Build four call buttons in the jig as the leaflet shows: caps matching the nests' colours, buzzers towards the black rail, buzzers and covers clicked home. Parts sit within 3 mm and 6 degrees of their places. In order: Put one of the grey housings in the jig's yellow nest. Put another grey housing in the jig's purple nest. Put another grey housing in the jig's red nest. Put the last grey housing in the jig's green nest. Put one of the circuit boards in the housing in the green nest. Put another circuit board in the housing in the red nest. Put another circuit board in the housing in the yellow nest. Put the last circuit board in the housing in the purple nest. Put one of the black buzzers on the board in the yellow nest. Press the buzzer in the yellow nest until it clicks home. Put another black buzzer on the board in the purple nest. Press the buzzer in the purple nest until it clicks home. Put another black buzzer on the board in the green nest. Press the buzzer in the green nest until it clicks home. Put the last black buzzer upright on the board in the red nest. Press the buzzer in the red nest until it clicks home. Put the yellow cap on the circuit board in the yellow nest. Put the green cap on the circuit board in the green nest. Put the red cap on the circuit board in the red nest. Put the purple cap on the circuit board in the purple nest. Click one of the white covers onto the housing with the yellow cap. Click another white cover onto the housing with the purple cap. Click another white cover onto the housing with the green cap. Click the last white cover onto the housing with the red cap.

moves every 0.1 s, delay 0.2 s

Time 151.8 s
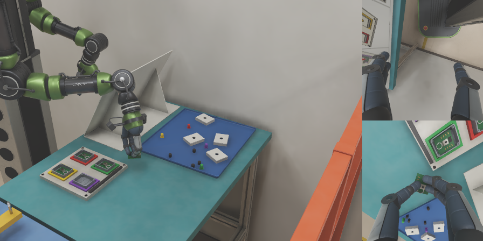C530 R458681520493600500452497588005t500488645i512508646m488512646e369620530 L407683634511599495408512536126t500575645i512426647m488426647e342594659

R445505475499529501500t500502499
R449506476499527501500
R453508479499525501500
R458509481500521501500
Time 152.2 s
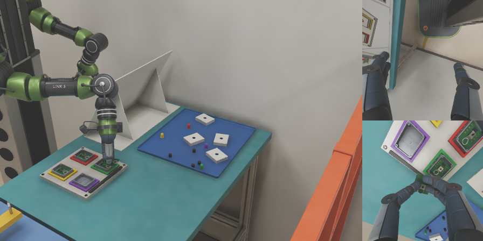C530 R439682512494600503484496599005t500488645i512508646m488512646e356619530 L407683634511599495408512537126t500575645i512426647m488426647e342594659

R464511484500518501500
R471512487500515500500
R477513490499512500500
R483513493499509500500
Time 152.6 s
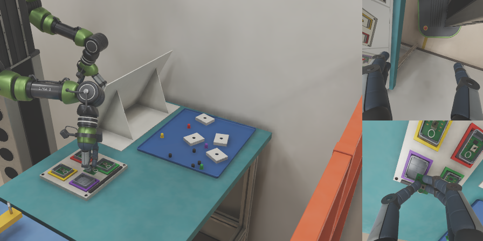C530 R425685506494600504508496600005t500489645i512508646m488512646e347617533 L407683634511599495408512537126t500575645i512426647m488426647e342594659

R490511495
R495508497
R498505499500501501500
hold
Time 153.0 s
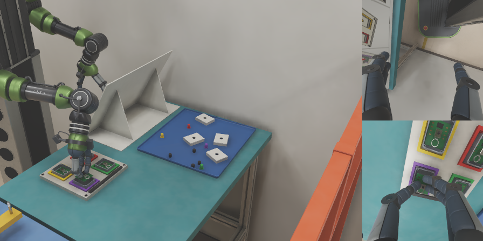C530 R420689504495600504518497598005t500489645i512508646m488512646e344616536 L407683634511599495408512537126t500575645i512426647m488426647e342594659

hold
hold
hold
hold
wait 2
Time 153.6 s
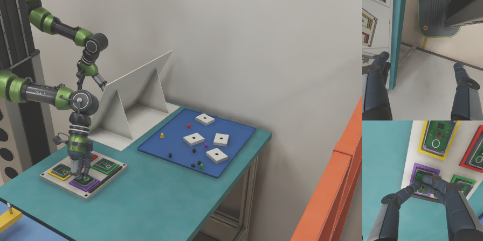C530 R420690504494600504519497598005t500489645i512508646m488512646e344616536 L407683634511599495408512537126t500575645i512426647m488426647e342594659

hold
R501500500
R502500500
hold
hold
R500500500
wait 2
R499501500500496499500
R498502500500493498500
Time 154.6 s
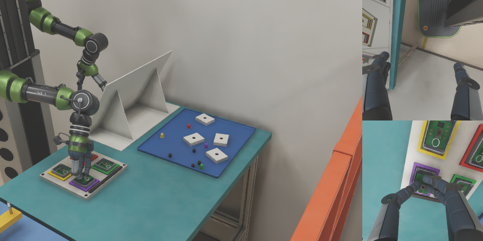C530 R420691504494600504519497598005t500489645i512508646m488512646e344616536 L407683634511599495408512537126t500575645i512426647m488426647e342594659

R498505500500493498500
R498507500
R499508500
R500507500
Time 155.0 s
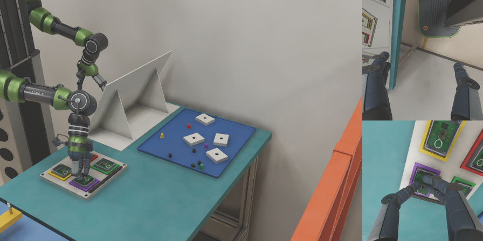C530 R420691504496600504513496599005t500489645i512508646m488512646e343615536 L407683634511599495408512537126t500575645i512426647m488426647e342594659

hold
hold
hold
hold
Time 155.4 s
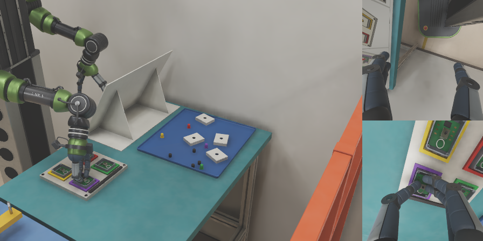C530 R420694504496600504512496599005t500489645i512508646m488512646e343615536 L407683634511599495408512537126t500575645i512426647m488426647e342594659

Rt500501500m500498500
R500499500t500499500m500499500
R500497500t500498500i500502500m500502500
R501495500t500497500i500503500m500503500
R505489501500499500500t500496500i500505500m500505500
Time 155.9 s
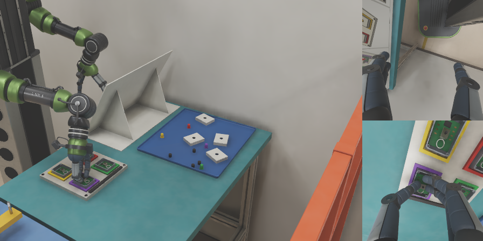C530 R420693504496600504512496599006t500488645i512508646m488512647e343615536 L407683634511599495408512537126t500575645i512426647m488426647e342594659

R512484504501497499500t500496500i500507500
R528481509501491498500i500506501
R545483514501486498500t500498501
R561486518501482498500
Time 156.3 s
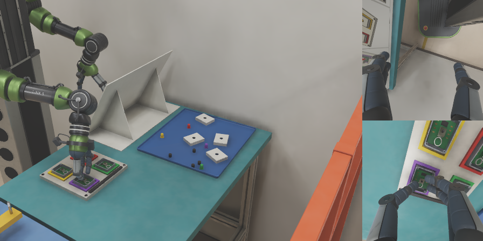C530 R422690504497600504510496599015t500484645i512514646m488517647e343615536 L407683634511599495408512537126t500575645i512426647m488426647e342594659

R570490521502479497500i500501500
R574493523502478497500t500499500i500501500
R575495524503477497500
R576496524503477497500
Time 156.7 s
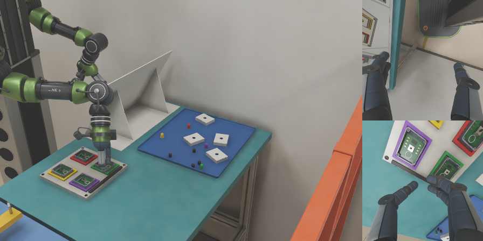C530 R441685510498600505489495599018t500482646i512517647m488517647e353618532 L407683634512599495408512537126t500575645i512426647m488426647e342594659

R575498523503477497500
R575499523503477497500
R575501523503477497500
R575502523503477497500
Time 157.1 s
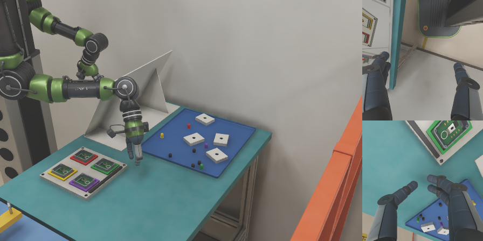C530 R466685517499600507464493593019t500481646i512517647m488517647e372620530 L407683634511599495408512537126t500575645i512426647m488426647e342594659

R574503523503478497500
R571505522504479497500
R566506520504480498500
R559508518503482498500
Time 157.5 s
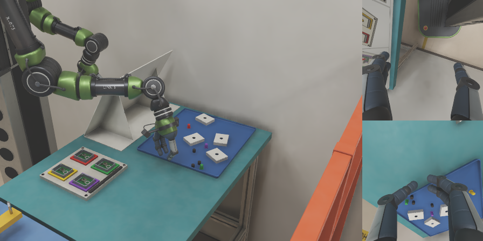C530 R491686525499599510441491580019t500481646i512517647m488517647e393617531 L407683634511599495408512537126t500575645i512426647m488426647e342594659

R551509515502484498500
R540511512502487498500
R531511509502490499500
R519511506
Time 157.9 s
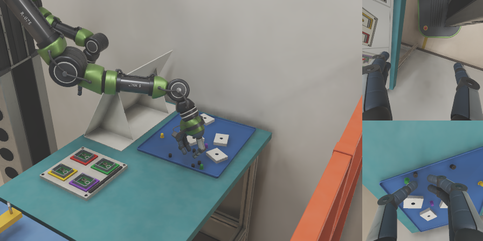C530 R511689531498599513426489566019t500481646i512517647m488517647e414609532 L407683634511599495408512537126t500575645i512426647m488426647e342594659

R511509504501497499500
R504507502
R501503500500499499500
hold
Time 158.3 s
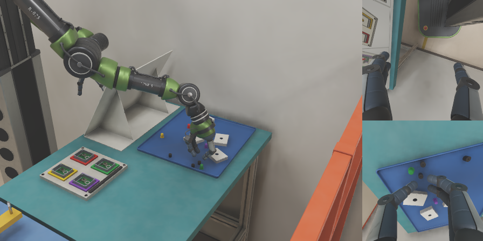C530 R518692533497599515421489560019t500481646i512517647m488517647e426602532 L407683634511599495408512537126t500575645i512426647m488426647e342594659

hold
hold
hold
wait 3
R498499500
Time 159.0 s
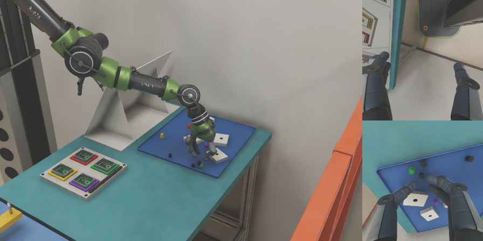C530 R519693533498599515421489560019t500481646i512517647m488517647e427602532 L407683634511599495408512536126t500575645i512426647m488426647e342594659

hold
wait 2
R498506500
R498513501
R497515501
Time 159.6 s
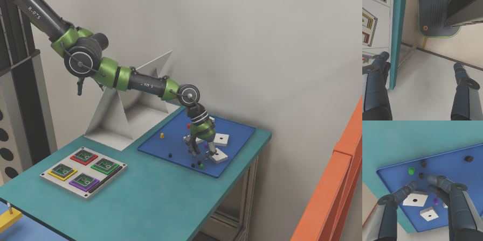C530 R518693533497599515421489560019t500481646i512517647m488517647e426602532 L407683634511599495408512537126t500575645i512426647m488426647e342594659

R498512501
R499506500
R499503500
hold
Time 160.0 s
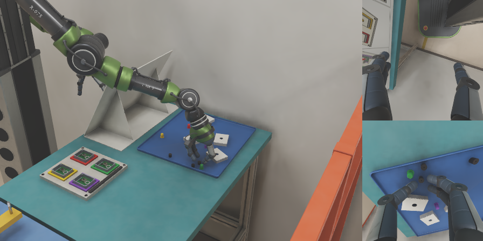C530 R518697533497599515421489560019t500481646i512517647m488517647e429600532 L407683634511599495408512537126t500575645i512426647m488426647e342594659

hold
hold
Rt500504500i500496500m500496500
Rt500505500i500495500m500495500
Rt500505500i500495500m500495500
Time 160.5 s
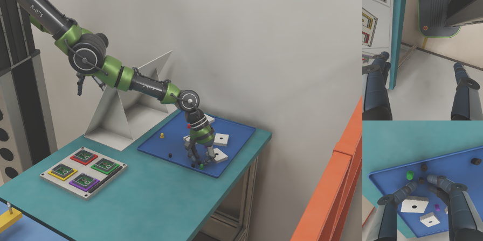C530 R518698533498599515421489560019t500481646i512517647m488517647e430599532 L407683634511599495408512537126t500575645i512426647m488426647e342594659

Rt500505500i500495500m500495500
Rt500503499i500498499m500498499
Rt500506497i500495498m500495498
Rt500505498
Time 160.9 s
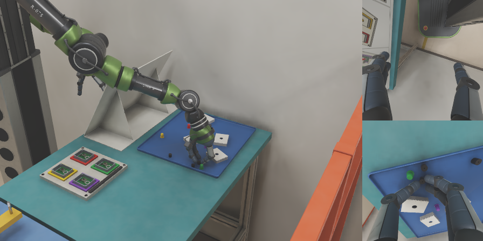C530 R518698533498599515421489560008t500487646i512512647m488511647e430599532 L407683634511599495408512537126t500575645i512426647m488426647e342594659

hold
hold
R499497500
R499494500
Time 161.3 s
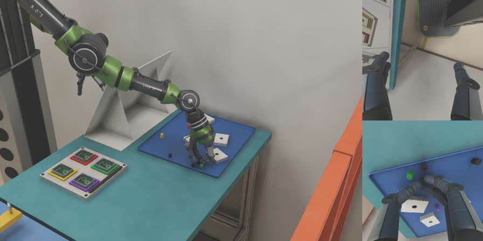C530 R518698533498599515421489560003t500489644i512512646m488508645e430599532 L407683634511599495408512537126t500575645i512426647m488426647e342594659

R499487499
R496481499500502500500
R485476497500507500500
R470475495500514500500
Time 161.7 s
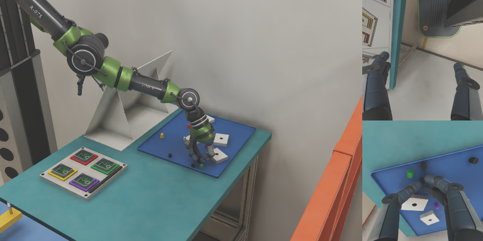C530 R518696533498599514421489560003t500489645i512512646m488507645e428600532 L407683634511599495408512537126t500575645i512426647m488426647e342594659

R455479492500521500500
R445482490500526500500
R440487489500529500500
R438490489500530500500
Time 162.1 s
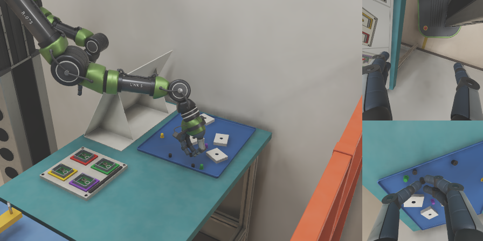C530 R509688531500599515431489572003t500489645i512512646m488507645e415609532 L407683634511599495408512537126t500575645i512426647m488426647e342594659

R438493489500530501500
R438494489500530501500
R438495489500530501500
R438496488500530500500
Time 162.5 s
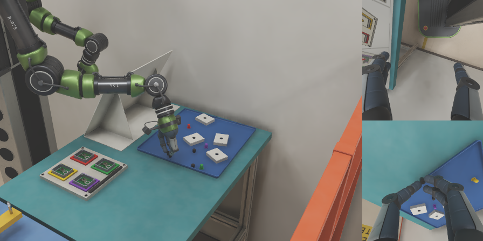C530 R489685528505599514459489591003t500489645i512512646m488507645e395617531 L407683634511599495408512536126t500575645i512426647m488426647e342594659

R438498489500530500500
R438499489500530501500
R438499489500530501500
R438499489500530501500
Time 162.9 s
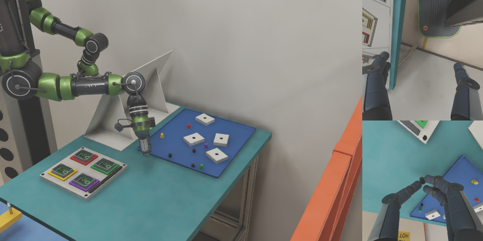C530 R469684525510599512492489599003t500489645i512512646m488507645e378620530 L407683634511599495408512537126t500575645i512426647m488426647e342594659

R438500489500530501500
R439501489500530501500
R439502489500530501500
R439503489500530500500
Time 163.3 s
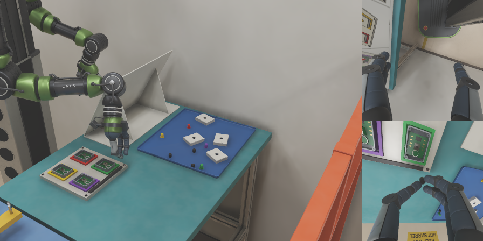C530 R448683521513599508526489596003t500489645i512512646m488507645e362619530 L407683634511599495408512537126t500575645i512426647m488426647e342594659

R440504489500530500500
R442504490500529500500
R446505490500527501500
R451506491500524501500
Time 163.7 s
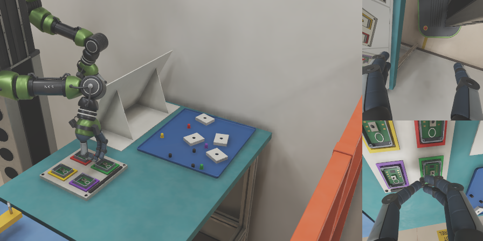C530 R428684518515599503557488581003t500489645i512512646m488507645e346617530 L407683634511599495408512537126t500575645i512426647m488426647e342594659

R458507492500521501500
R464507494500518501500t500502499i500494498
R471507495500515501500
R477508496500511500500
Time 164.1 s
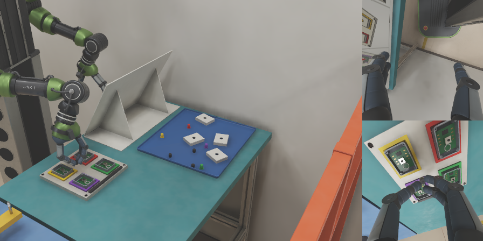C530 R412686515515599499577489563003t500489645i512512646m488507645e334612532 L407683634512599495408512537126t500575645i512426647m488426647e342594659

R484509497500508500500
R490508498
hold
R498503500
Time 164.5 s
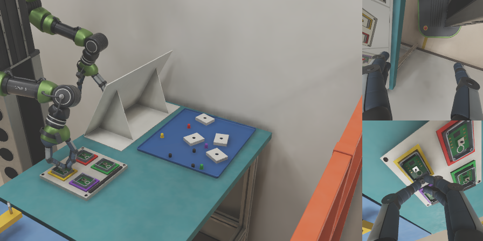C530 R405689514515599497584489552003t500489645i512511646m488507645e329610536 L407683634512599495408512537126t500575645i512426647m488426647e342594659

hold
hold
hold
hold
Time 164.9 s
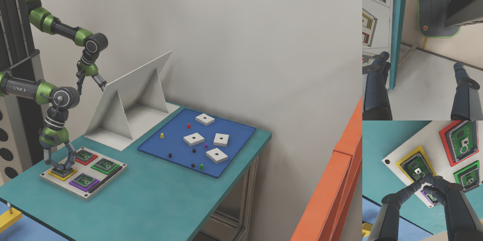C530 R404690514515599497585489552003t500489645i512511646m488507645e329610536 L407683634512599495408512537126t500575645i512426647m488426647e342594659

hold
hold
hold
R502500500
R502500500500501500500
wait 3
R500501500502498499500
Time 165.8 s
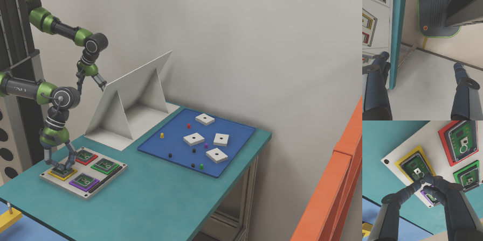C530 R404690514515599497585489551003t500489645i512511646m488507645e329610536 L407683634512599495408512537126t500575645i512426647m488426647e342594659

R500503501504497498500
R500505501
R500507501
R500508500
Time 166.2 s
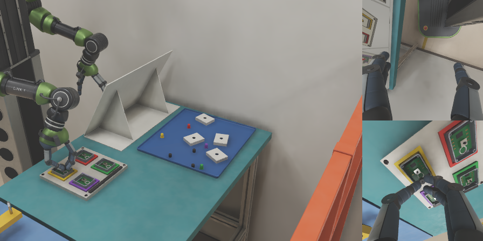C530 R404691514516599500584486553003t500489645i512511646m488507645e329609538 L407683634512599495408512537126t500575645i512426647m488426647e342594659

R501507500
R501505500
hold
hold
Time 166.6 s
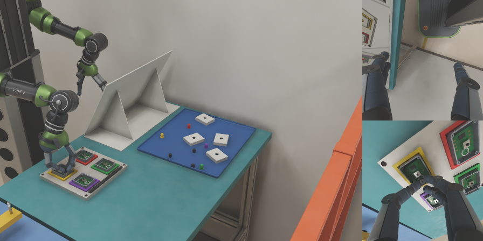C530 R404693514517599501584485553003t500489645i512511646m488507645e329610538 L407683634512599495408512537126t500575645i512426647m488426647e342594659

hold
Rt500502499i500496498
Rt500501500i500499500
R500499500t500499500i500501500m500501500
Rt500498500i500502500m500502500
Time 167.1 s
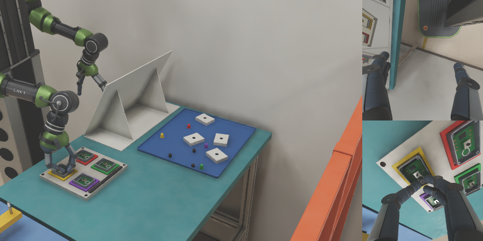C530 R404694514517599501584485553004t500489645i512511646m488507645e329610538 L407683634512599495408512537126t500575645i512426647m488426647e342594659

hold
Rm500502500
hold
R500498499t500499500m500503501
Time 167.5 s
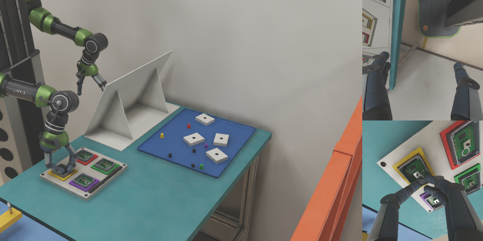C530 R404693514517599501584486553007t500487645i512513646m488509645e329610538 L407683634512599495408512537126t500575645i512426647m488426647e342594659

R500495499i500501500m500503501
R500491500t500498500m500504501
R501489500t500499501m500503501
R501491500t500499501
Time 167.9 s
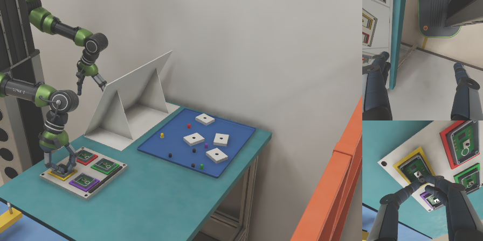C530 R404692514517599501584486553010t500486645i512514646m488512646e329610538 L407683634512599495408512537126t500575645i512426647m488426647e342594659

hold
hold
hold
hold
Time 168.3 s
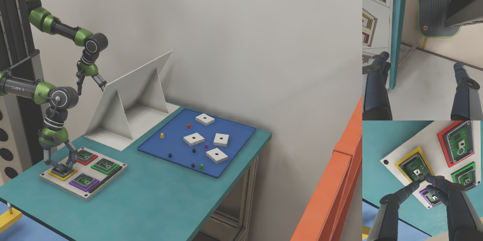C530 R404690514517599501584486553012t500485646i512514646m488514646e328609538 L407683634512599495408512537126t500575645i512426647m488426647e342594659

R506500505500499506500
R510501509500499511500
R512502510499499512500
R509505508499499510500
R504507504
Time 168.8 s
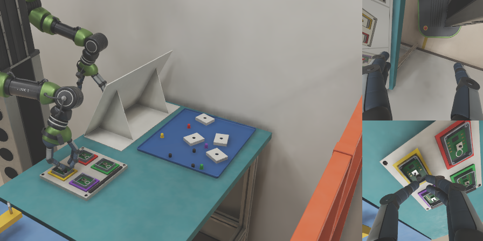C530 R406690516510600501584491553012t500485646i512514646m488514646e331611536 L407683634512599495408512536126t500575645i512426647m488426647e342594659

R499510501500500503500
R496512499
R495512499
R496512499
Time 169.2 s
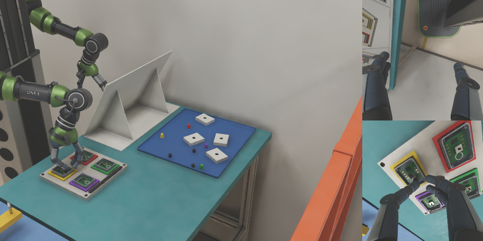C530 R407692517503600500584498554011t500486645i512514646m488514646e337613532 L407683634511599495408512537126t500575645i512426647m488426647e342594659

R498509500t500496502
R502501502t500494503
R506493504t500492504
R506492503t500491504
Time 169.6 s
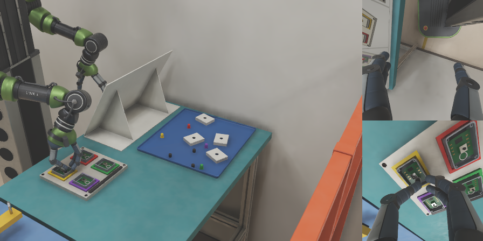C530 R406693516503600499584498554007t500490643i512514646m488514646e337613533 L407683634512599495408513537126t500575645i512426647m488426647e342594659

Rt500494503
Rt500500501
Rt500503499
hold
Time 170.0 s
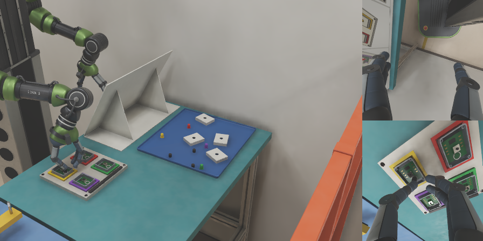C530 R408691517503600500584498554016t500481647i512514646m488514646e338614532 L407683634511599495408512536126t500575645i512426647m488426647e342594659

hold
R502496501501502498500t500498499i500503500m500504500
R506492501501506496500
R512489503502513492500
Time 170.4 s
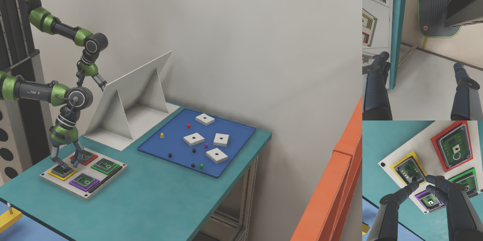C530 R407691517503600500584498554013t500484646i512514646m488514646e338614532 L407683634512599495408512536126t500575645i512426647m488426647e342594659

R520489505504522489500
R528490507505531487500
R535491509507538486500
R540493511508541487500
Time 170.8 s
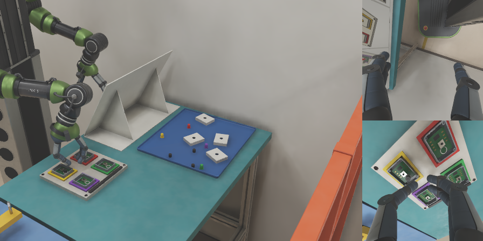C530 R413687519514599502593486534019t500482645i512517646m488518646e338614534 L407683634512599495408512537126t500575645i512426647m488426647e342594659

R544494512510543490500
R547496514511542493500
R550497515511541497500
R554498517510538500500
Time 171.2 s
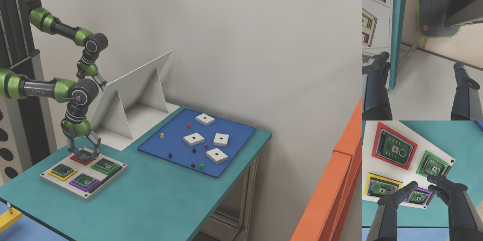C530 R425685522527596501596473492019t500482645i512517646m488518646e342615535 L407683634512599495408512537126t500575645i512426647m488426647e342594659

R559498519510534503500
R564499521508527506500
R569500523506520508500
R572502525504511509500
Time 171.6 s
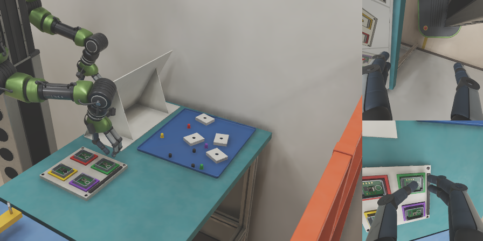C530 R444684527527596500584477450019t500482645i512517646m488518646e356619532 L407683634512599495408512537126t500575645i512426647m488426647e342594659

R573503526503504509500
R569505526
R564506524501499503500
R555508521
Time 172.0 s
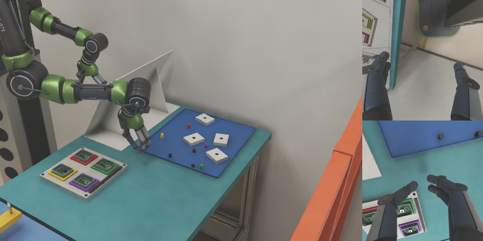C530 R467685535517599501578488439019t500482645i512517646m488518646e382619529 L407683634511599495408512537126t500575645i512426647m488426647e342594659

R547509518
R537511515
R528512511
R518512507
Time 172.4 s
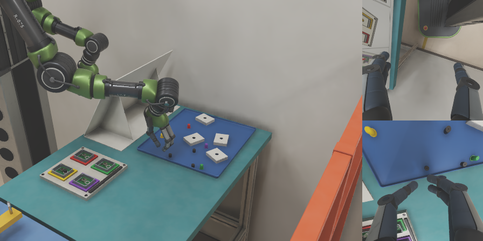C530 R486689542514599501579489439019t500482645i512517646m488518646e405613530 L407683634511599495408512537126t500575645i512426647m488426647e342594659

R510510504
R504506502500500500500
hold
R499500500
